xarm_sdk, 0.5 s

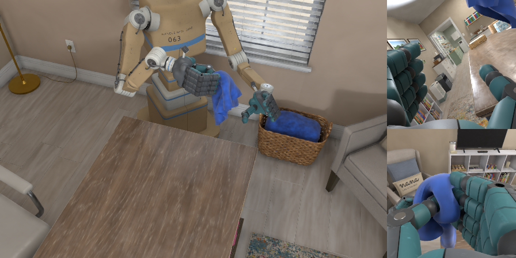R 718 -144 1161, 76 63 -17, 64 -77 1, 5, tips 0 -24 179, 43 7 183, 14 7 183, -14 7 183, -43 7 183. L 775 73 922, 68 -68 27, -47 -68 -56, 99, tips 0 64 181, 43 -61 183, 14 -61 183, -14 -61 183, -43 -61 183. Camera 1728 -751 2145, -61 31 -73, 45 89 0
right.set_servo_cartesian([718.0, -144.2, 1161.0, 176.2, -80.3, 43.7])
right.set_gripper_position(30)
right.move_thumb(0.0, -24.0, 179.0)
right.move_index(42.7, 7.2, 183.2)
right.move_middle(14.2, 7.3, 183.2)
right.move_ring(-14.2, 7.2, 183.2)
right.move_little(-42.7, 7.2, 183.1)
left.set_servo_cartesian([774.5, 72.6, 922.1, -64.6, -51.4, -155.7])
left.set_gripper_position(538)
left.move_thumb(0.0, 63.8, 180.6)
left.move_index(42.7, -61.1, 183.4)
left.move_middle(14.2, -61.0, 183.4)
left.move_ring(-14.2, -61.1, 183.4)
left.move_little(-42.7, -61.1, 183.4)

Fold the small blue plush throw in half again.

right.set_servo_cartesian([717.9, -144.2, 1161.2, 176.3, -80.4, 43.6])
right.set_gripper_position(0)
right.move_thumb(0.0, -1.4, 169.8)
right.move_index(42.7, -2.7, 179.1)
right.move_middle(14.2, -2.6, 179.1)
right.move_ring(-14.2, -2.7, 179.1)
right.move_little(-42.7, -2.7, 179.1)
left.set_servo_cartesian([735.1, 51.4, 948.6, -57.8, -59.1, -169.9])
left.set_gripper_position(542)
left.move_thumb(0.0, 64.4, 180.6)
left.move_index(42.7, -60.8, 184.0)
left.move_middle(14.2, -60.8, 184.0)
left.move_ring(-14.2, -60.8, 184.0)
left.move_little(-42.7, -60.8, 184.0)
